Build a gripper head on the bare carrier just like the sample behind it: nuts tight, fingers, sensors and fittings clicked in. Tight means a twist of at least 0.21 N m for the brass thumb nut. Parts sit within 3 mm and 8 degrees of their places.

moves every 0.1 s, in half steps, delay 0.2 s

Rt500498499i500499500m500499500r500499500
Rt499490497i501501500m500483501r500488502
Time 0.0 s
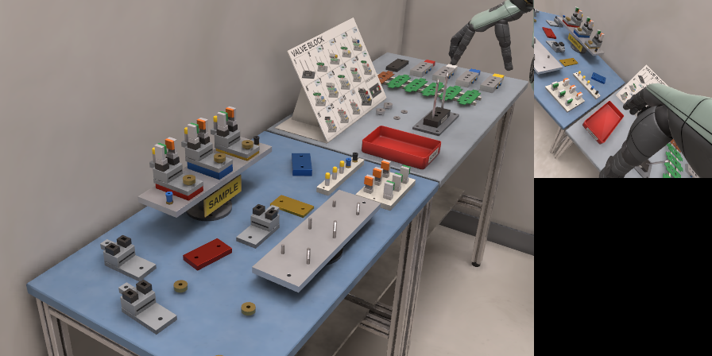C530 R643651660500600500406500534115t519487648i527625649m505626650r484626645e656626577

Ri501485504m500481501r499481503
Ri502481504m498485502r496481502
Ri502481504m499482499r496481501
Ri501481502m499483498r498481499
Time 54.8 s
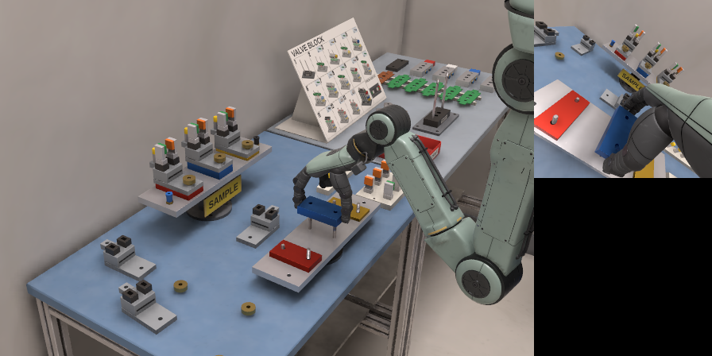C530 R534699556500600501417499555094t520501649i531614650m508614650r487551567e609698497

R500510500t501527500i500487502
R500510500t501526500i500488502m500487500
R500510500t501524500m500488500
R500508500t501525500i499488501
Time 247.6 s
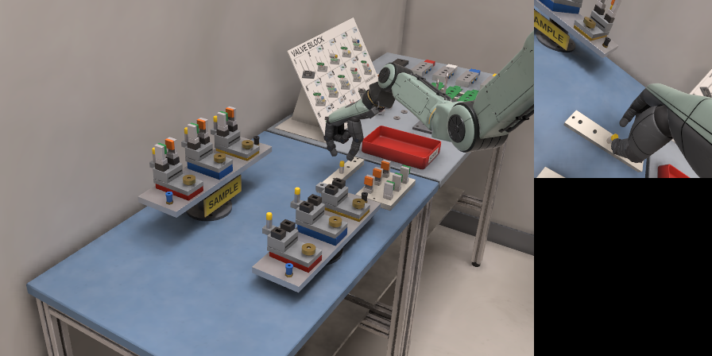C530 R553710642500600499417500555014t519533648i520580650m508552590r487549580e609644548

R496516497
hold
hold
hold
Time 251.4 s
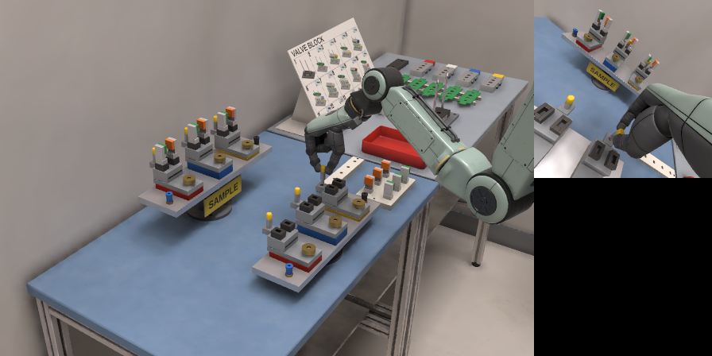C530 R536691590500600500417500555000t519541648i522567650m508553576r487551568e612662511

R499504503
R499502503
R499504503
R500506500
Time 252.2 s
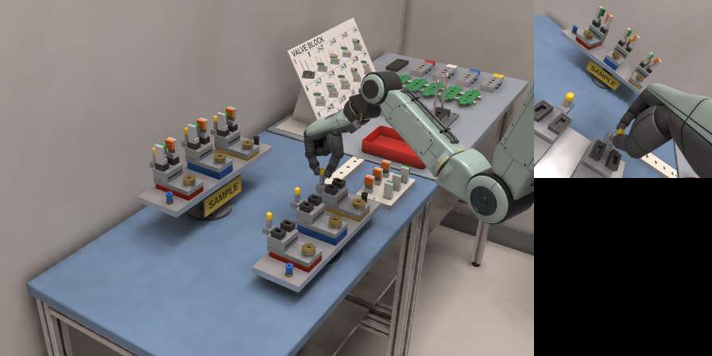C530 R535694590500600500417500555000t519541648i522567650m508553576r487551568e612662511

R500504500
R500502500
hold
hold
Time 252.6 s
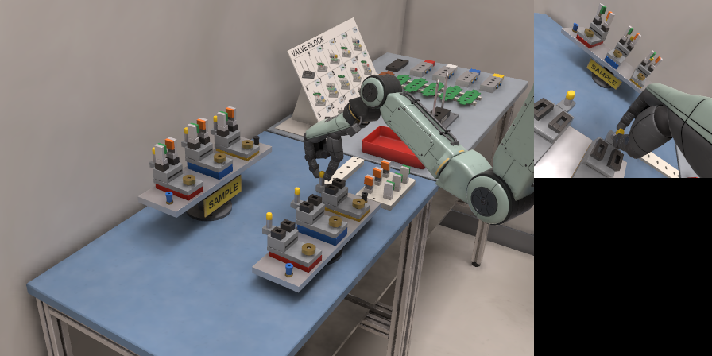C530 R535695590500600500417500555001t520541648i522567650m508554576r487552568e612662511

Rt503521492i503479491
R500504500t505532486i506468484
Rt505533485i507467483
R502504499t505533486i507466483
R500506500
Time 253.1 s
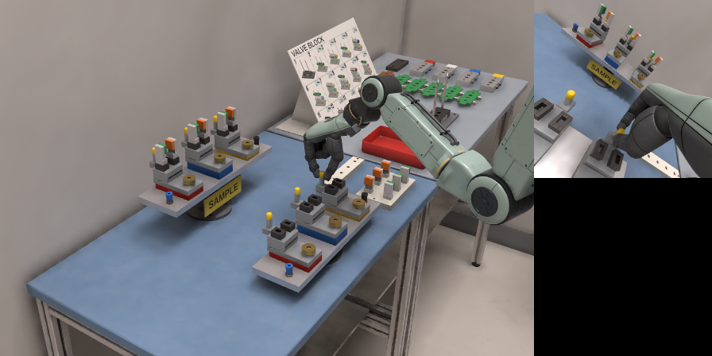C530 R535696590500600500417500555000t520542648i522567650m508554576r487552568e612662511

R500508500
hold
R500512500
R500514500
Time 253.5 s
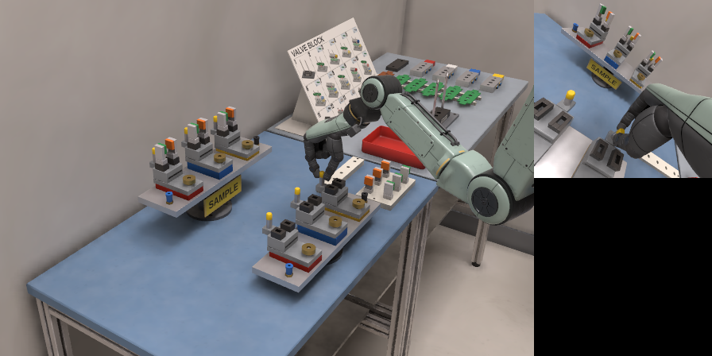C530 R535696590500600500417499555000t520542648i522567650m508554576r487552568e612662511

R502516499
R502518499
R500520500
R499522498
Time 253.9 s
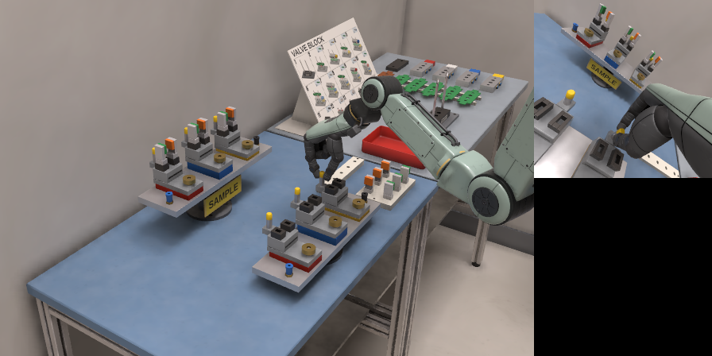C530 R535696590499600501417499556000t520542648i522567650m508554576r487552568e612662511

R501524497
R500524500
R496502502500500500500t504533485i507466482
R498502501499500498500
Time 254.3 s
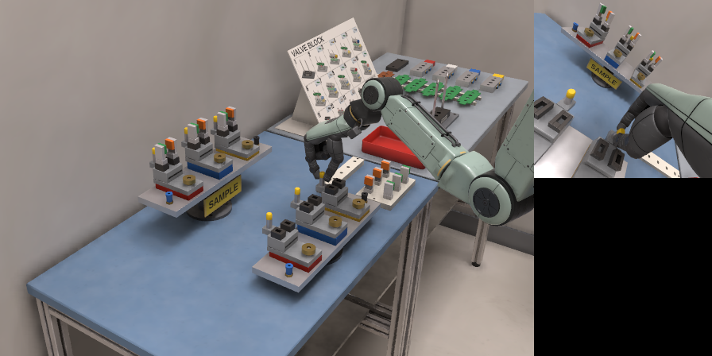C530 R535696590499600501417499556000t520541648i522566650m508554576r487552568e612662511

hold
hold
hold
R500504500
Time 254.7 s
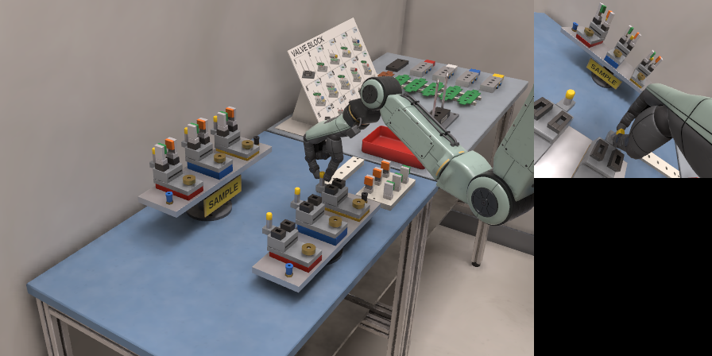C530 R535696590499600501417499556000t519540648i522565650m508554576r487552568e612662511

Rt504533487i506469484
R502504499t502516495i503484494
R502502499t500500499i499500500
Rt500499500i500501500
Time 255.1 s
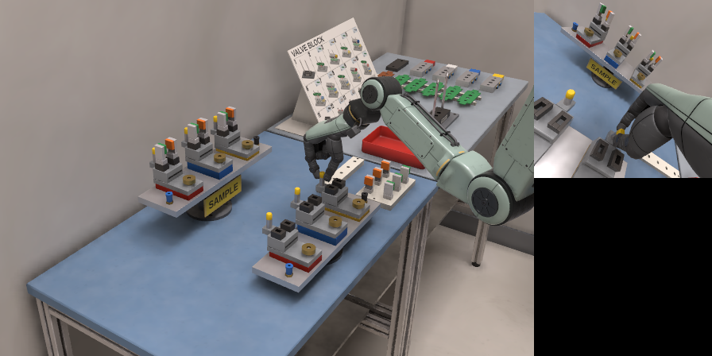C530 R535696590499600501417499556000t519540648i522565650m508554576r487552568e612662511

R502502499
R502498499t500499500i500500499
Ri500501500
R500488500t500495500i499505500m500500501r500499501
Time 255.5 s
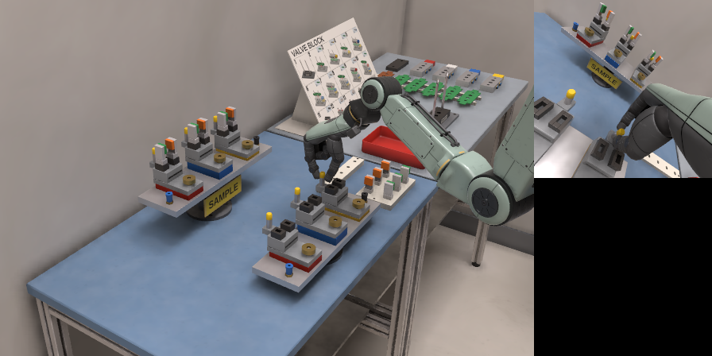C530 R535696590500600500417499556004t519538648i522568650m508554576r487552568e612662510

R500474500t500493500i498511499m500498505r500498506
R514468506t500493500i498513499m500496507
R535472516t501496501i499509500m500500506r500499506
R561488527t500499501i499503501m500500504r500499506
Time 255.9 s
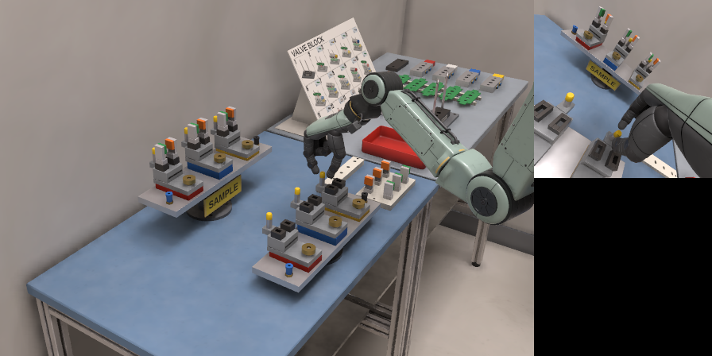C530 R536692590500600501417499556012t519533648i521575650m508553579r487550571e612662511

R586508536i500500501m500500503r500499506
R600524540t500501500m500500503
R601530542m500500503
R598536541499500498500m500500503
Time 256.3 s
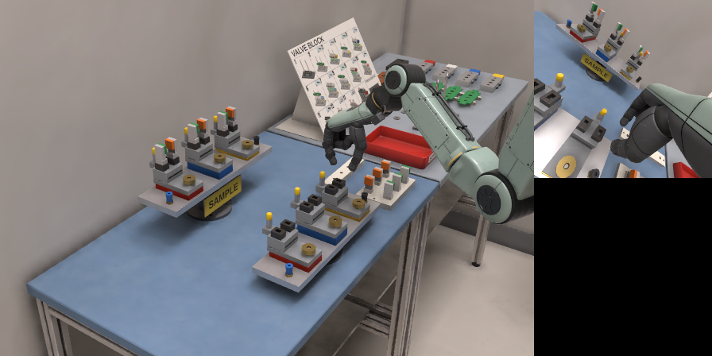C530 R551691597499600501417499555017t519531649i520582650m508552585r487549579e616662512

R595542539m500500503
R584546535
R569548529m500501502
R546548519
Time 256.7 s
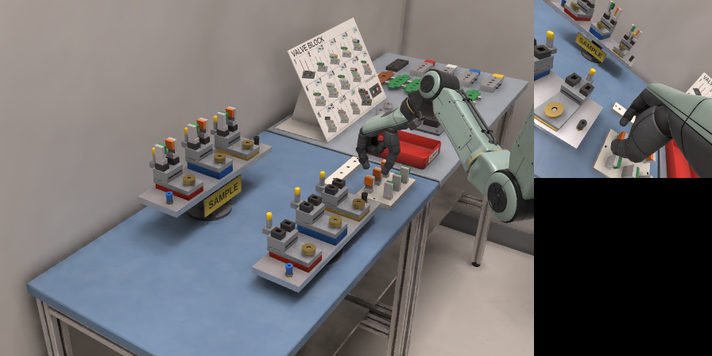C530 R572700606499600500417500555016t519531649i520581650m508552588r487549579e622663512

R520550508
R503546501
R499536498
R499520498
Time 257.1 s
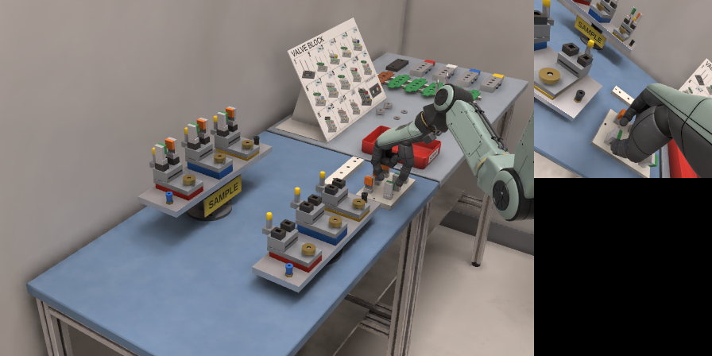C530 R581711609500600500417500555016t519532649i520581650m508552589r487549579e624663513

R500506500
hold
hold
Ri500498500
R498502501t500504500i500495500
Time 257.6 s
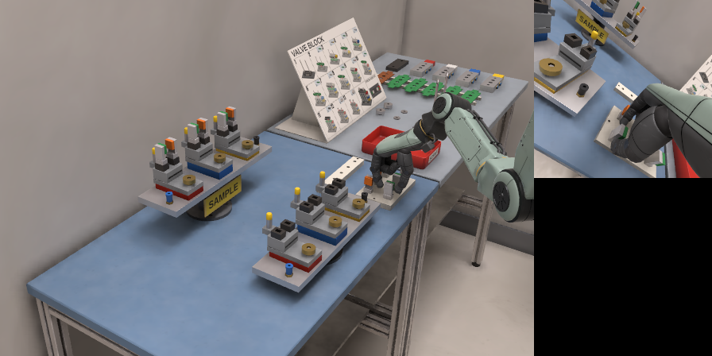C530 R581715609500600500417500555016t519532649i520581650m508552589r487549579e624663512

R499502503500498500500t500508500i501492500
Rt500511500
R501500502t500505500i501493500
R500502500t500502499i500495499
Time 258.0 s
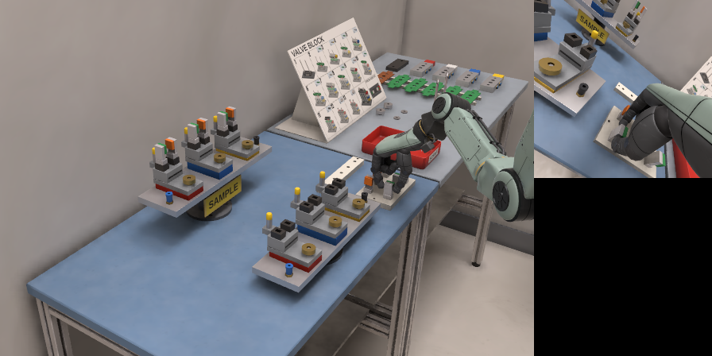C530 R580715609500600500416500555009t520536649i521576651m508552589r487549579e624663512

Rt501508497i502488496m500500497r500500498
Rt502516495i503484494m500499496r500500496
R500498500t502519494i503483494
R502482499t502520494m500500496r500500496
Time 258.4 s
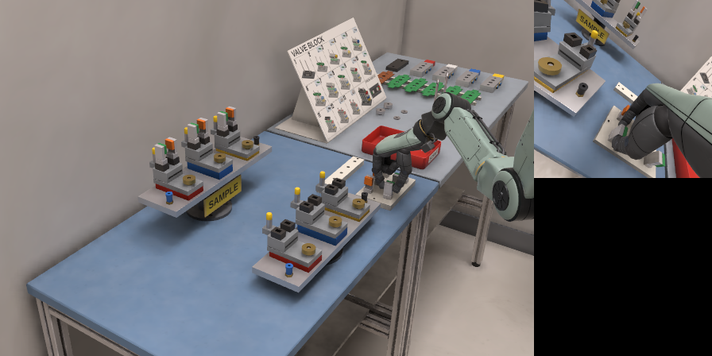C530 R580715609500600500416500555007t519537649i521573650m508553588r487549579e624663513

R499464498t502519494m500500496r500500497
R495442494i502483494m500500496r500500497
R489424488m500500496r500501497
R471416470
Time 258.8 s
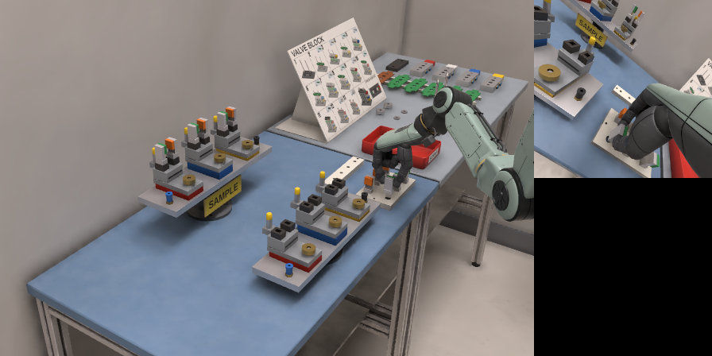C530 R580710609500600500416500555006t519538649i521573650m508552583r487549574e624663513

R451416449m500500496r500501497
R435426432
R428438422m500501497r500501497
R424452418
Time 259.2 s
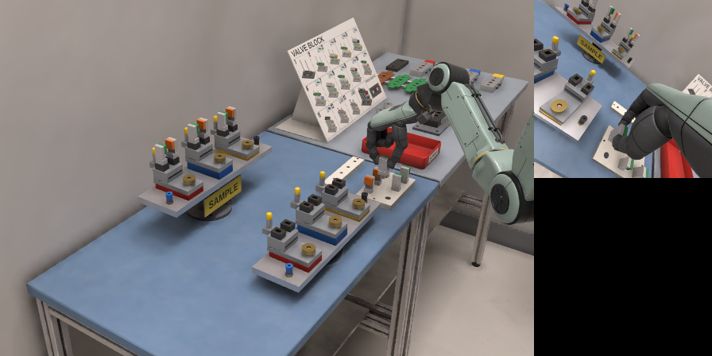C530 R572692601500600501416500555006t519538648i521573650m508552579r487550570e623663511

R418462416
R416470413498500501500m500501499r499501499
R416474413
R418480412
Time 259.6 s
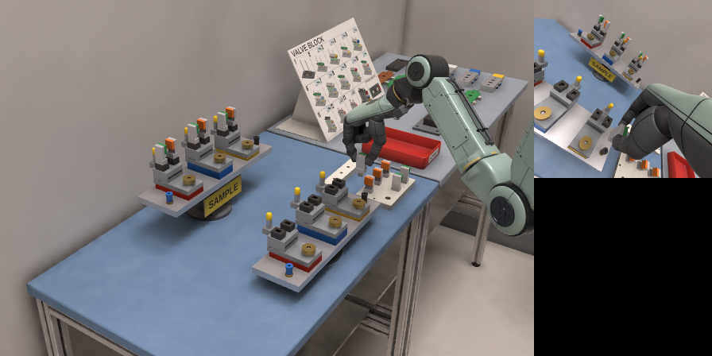C530 R555682583501600501417500555006t519538648i521573650m508553577r487551568e620664504

R417486410498500501500
R415490411
R416494413
R416498413
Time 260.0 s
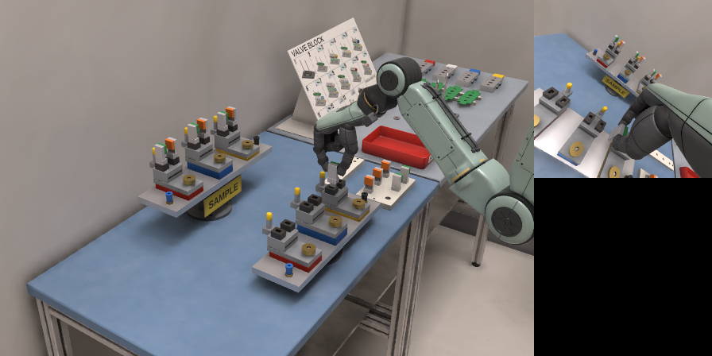C530 R537678563501600501417500556007t519538648i521573650m508554576r486552567e618665500

R420502415
R428508422
R436512434
R450516447
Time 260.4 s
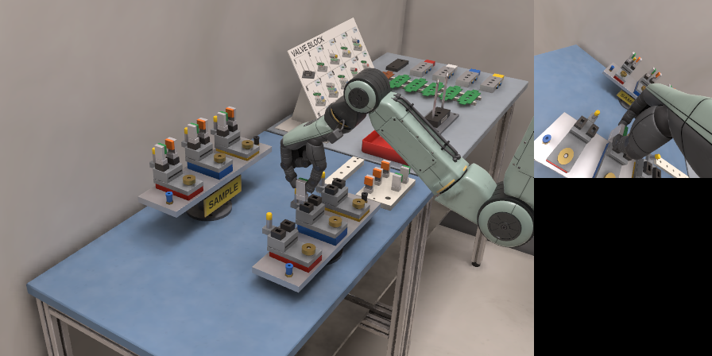C530 R519678544501600501417500556007t519538648i521573650m508554576r486552567e613664497

R462520461
R479524477
R494524492
R500516500t504518495
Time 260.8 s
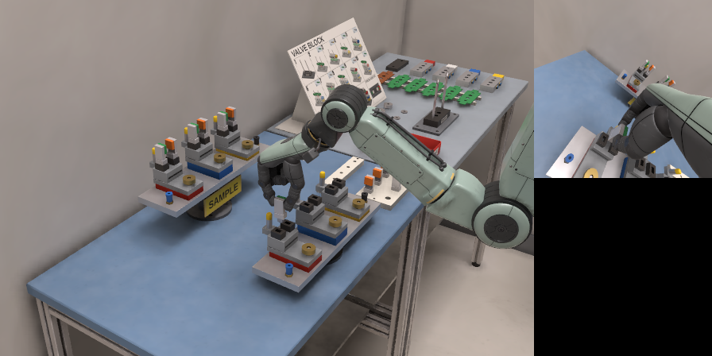C530 R509682534501600500417500555007t519538648i521573650m508554576r486552567e608664496

hold
hold
hold
R501500497500506500500
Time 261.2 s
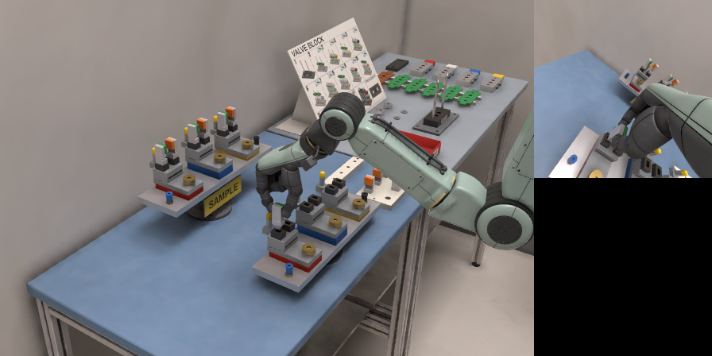C530 R508684533500600500417500555007t520538649i521573650m508554576r486552567e610664495

R501502497500512500500
R501504497501510502500
R500506500500506500500t502519494
R499506503
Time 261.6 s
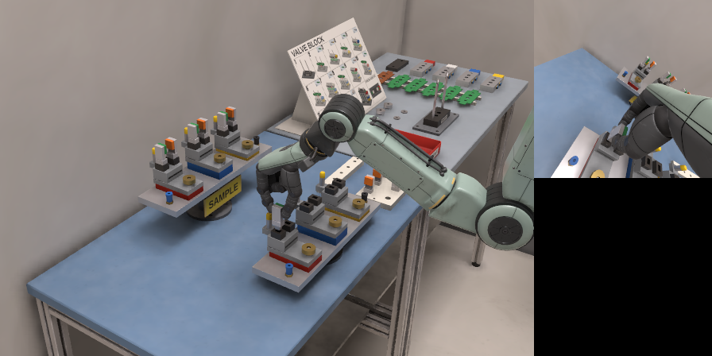C530 R508685533500600500420500560007t521538649i521573650m508554576r486552567e610664495

R499504503500500500500
R499504503
R500506500
R501508497
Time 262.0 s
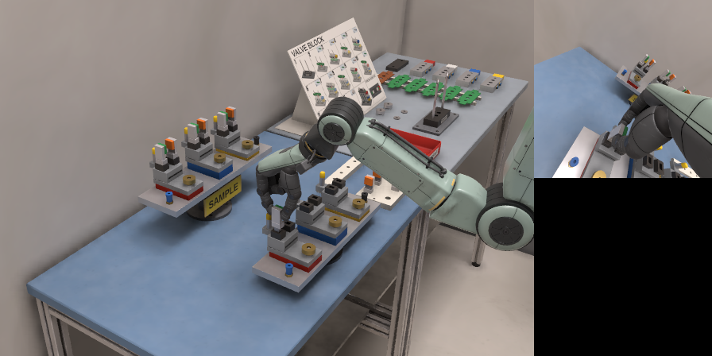C530 R508686533500600500421500561007t521538649i521573650m508554576r486552567e610664494

R499512498
R500510500
R500506500
R500504500
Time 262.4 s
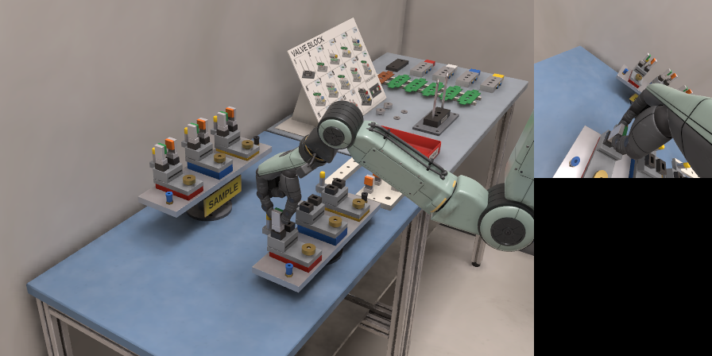C530 R508688533500600500421500561007t520538649i521573650m508554576r486552567e611664494

hold
Rt501518494
hold
hold
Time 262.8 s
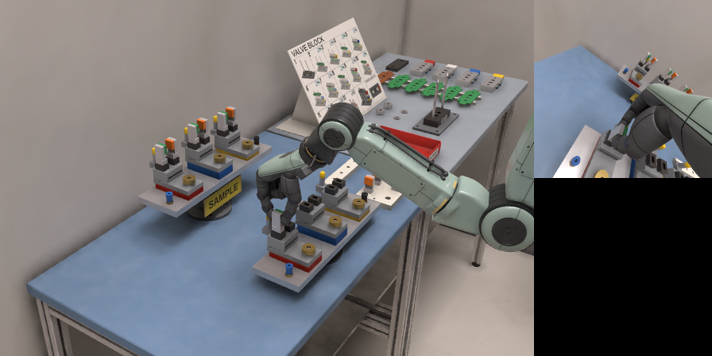C530 R508689533500600500421500561007t520538649i521573650m508554576r486552567e611664494

Rt503527491i504475491
R500502500t505535485i507467485
Rt505536485i507466484
R500504500t505536485
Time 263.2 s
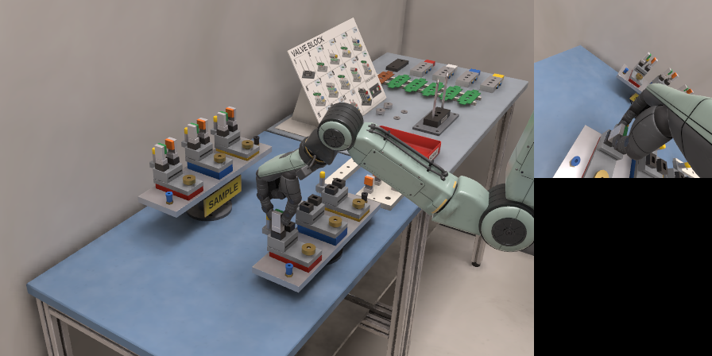C530 R508689533500600500421500561006t519538648i521573650m508554576r486552567e611664494

R500506500i507465484
hold
R500508500
R500510500
R500512500
R500516500
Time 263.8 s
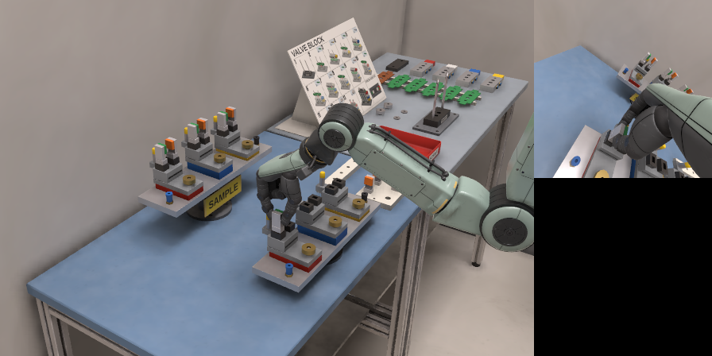C530 R508689533499600500421499561006t519539648i521573650m508554576r486552567e611664494

R500518500
R500520500
R498522501
R498524501
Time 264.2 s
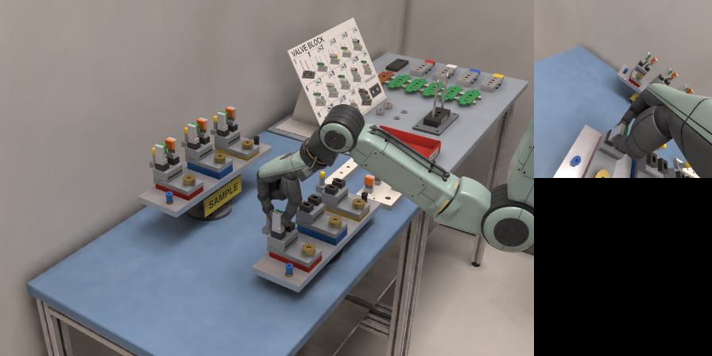C530 R509689533499600500421499561006t519539648i521572650m508554576r486552567e611664494

R496502502500500500500
R496502502499500498500
hold
hold
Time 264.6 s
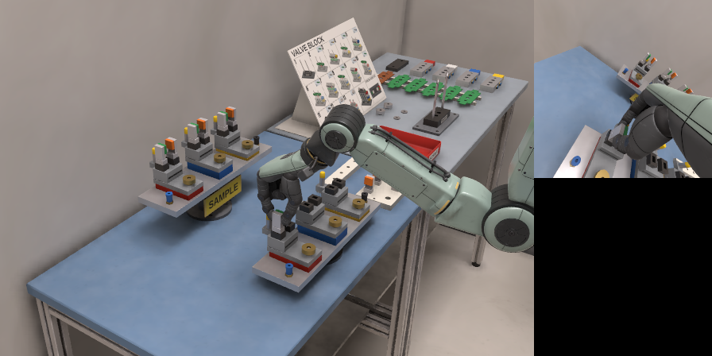C530 R508689533499600500421499561006t519538648i521572650m508554576r486552567e612664494

R498504501
hold
Rt503526491i505475490
R498502501t501508498i501493498
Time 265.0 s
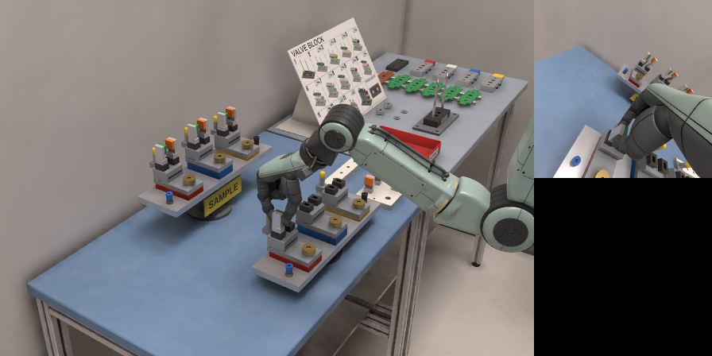C530 R508689533499600500421499561006t519538648i521572650m508554576r486552567e611664494

Rt500499500i499500500
R497502499i498501500
R499500498t499500500i499501500
R500498500t500500499
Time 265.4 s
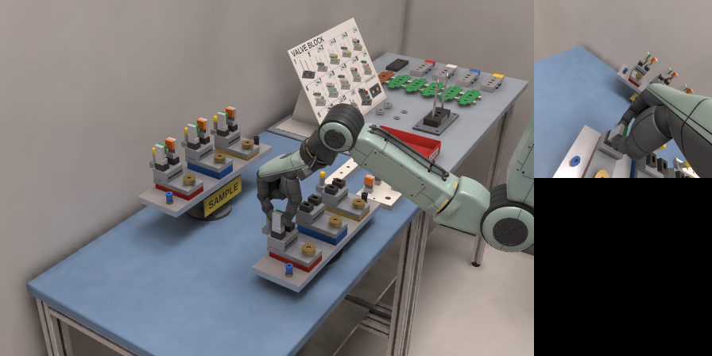C530 R508689533499600500421499561009t520536649i521573650m508554576r486552567e611664494

R500492500t500498499i499503499
R500478500t500494499i499507499m500500502r500498504
R504464507i499507499m500501505r501497507
R519466528t500497500i499504500m500499506r501497508
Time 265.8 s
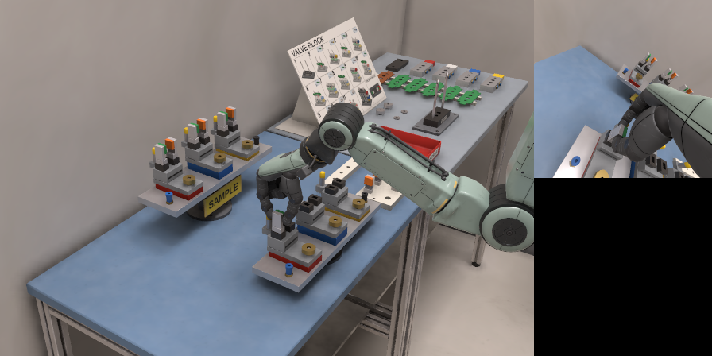C530 R508688533499600500421499561011t519534648i521576650m508554576r486552568e611664494

R539476554499498498500t501500501m500498510r501499507
R559494580r500500505
R571508598500498500500t500501501m499500506r500500504
R577516604t500501500m499500503
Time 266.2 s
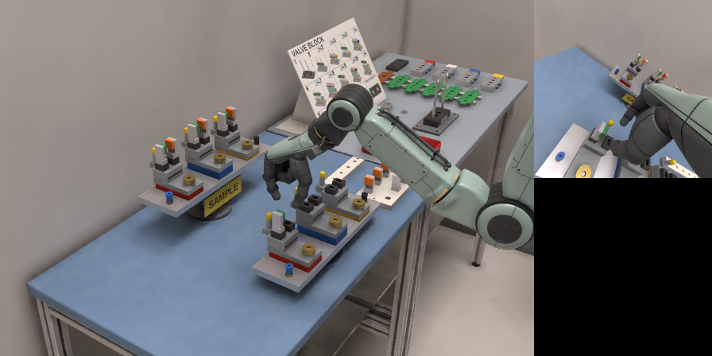C530 R514681541500600500420500560017t519530648i520581650m508552585r487548577e611664496

R575520605502498499500
R574524603
R573524602502498499500
R576526603m500501501
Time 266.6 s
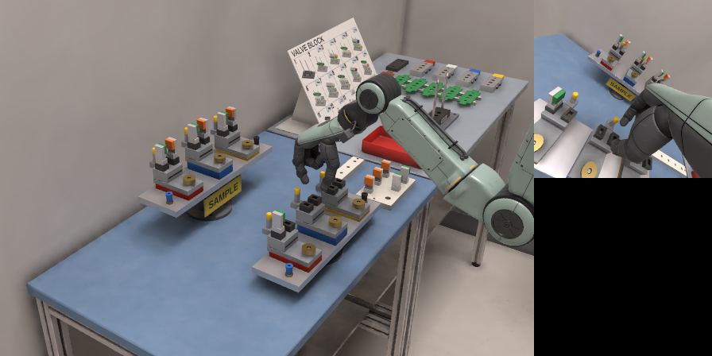C530 R531685564499600500419500559016t520531649i520581650m508552589r487548580e616665499

R576528603502498499500
R573530602
R572532600502498499500
R572536600
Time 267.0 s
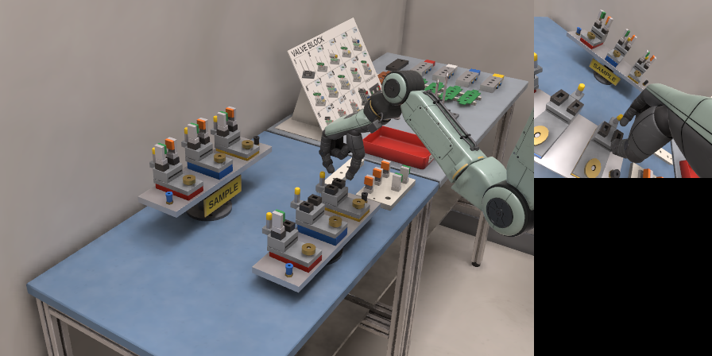C530 R547691587499600500418500557016t520532649i520581650m508552590r487548580e618664504

R570540596
R563544587502498499500
R550548571
R531554542
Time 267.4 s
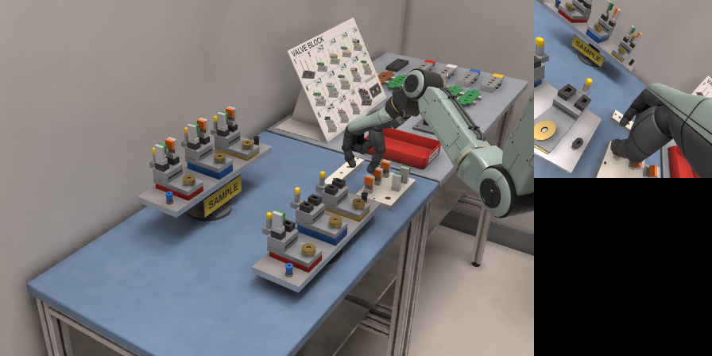C530 R563700609499600500417500556016t520532649i520581650m508553590r487548580e619662515

R514556518
R502548504
R499534498
hold
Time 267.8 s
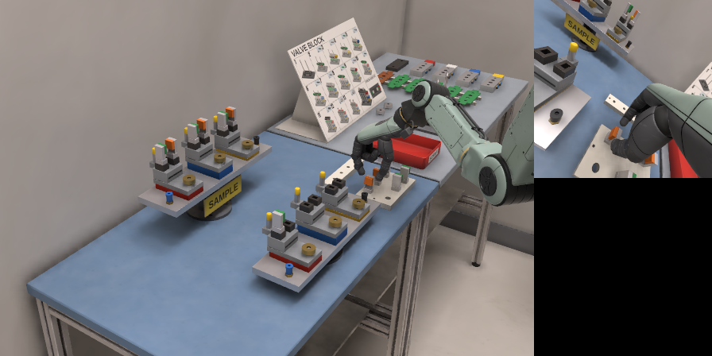C530 R569711617499600500417500556016t520532649i520581650m508553590r487548580e620660522

R499504498
hold
hold
R497500499500502500500t500501500
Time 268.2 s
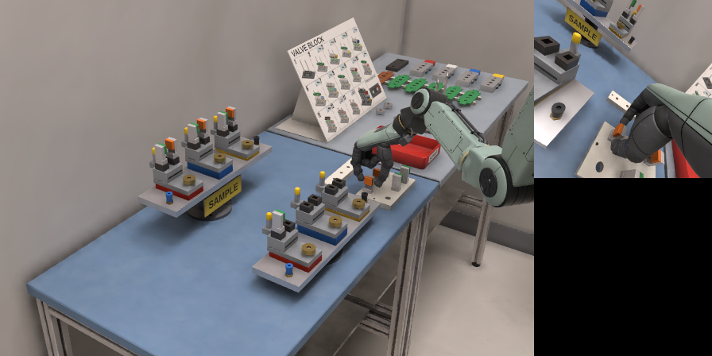C530 R569715617500600500417500556016t520532649i520581650m508553590r487548580e620660521

Rt500505500i501496500
R497500499499502498500t500508500i501492500
R500502500t500511500i501489500
R500502500500500500500t500501500i500499500
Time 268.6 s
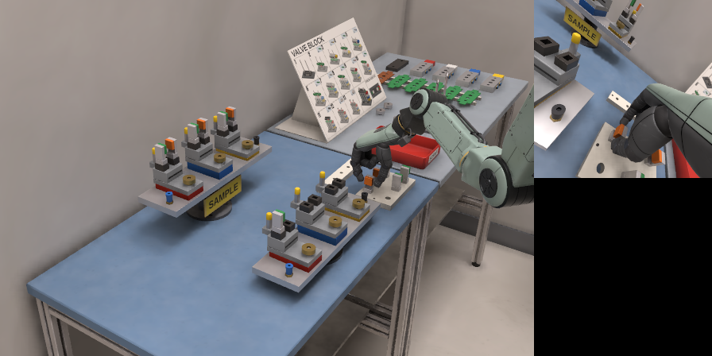C530 R569715617500600500418500557013t520534649i521580650m508553590r487548580e620660521

Rt500506498i500496498m500500498r500500499
R500500500t501512496i502489496m500499496r500500496
R500496500t502517494i503485495
R500480500t502515495m500500496r500500496
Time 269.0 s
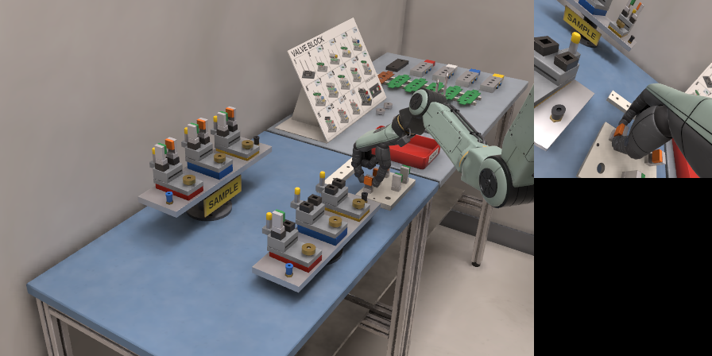C530 R569715617500600500418500557007t520538649i521575650m508553589r487548579e620660521

R499460498t501516495i502484495m500500496r500500497
R495436496m500500496r500500497
R489416488t502515496m500500496r500500497
R476404467m500500496r500501497
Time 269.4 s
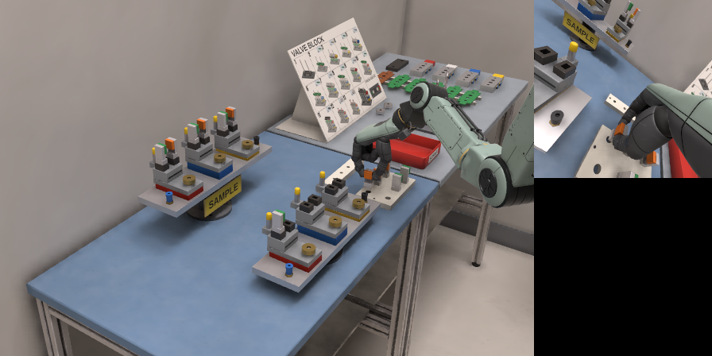C530 R569709616500600500418500557005t519540648i521575649m508552584r487548574e620660521

R461402446
R446414427m500500496r500501497
R437426413
R432442404
